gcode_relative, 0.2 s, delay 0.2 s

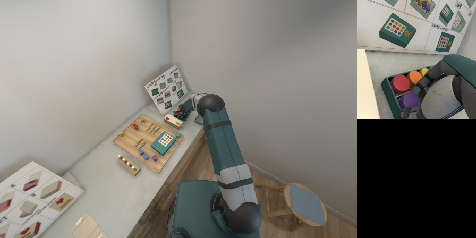R 685 275 43, -3 9 -100, 97 25 0, 16, tips 15 25 125, 15 67 126, 6 45 65. Base. Head 9 51. Camera 15 185 815, 62 10 -78, 16 -99 0

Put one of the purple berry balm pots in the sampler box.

G91 G1 X0.0 Y0.0 Z0.0 A0.0 B0.0 C0.0 S19.0
M100 (thumb) -0.1 -4.8 0.5
M100 (index) -0.2 5.5 0.5
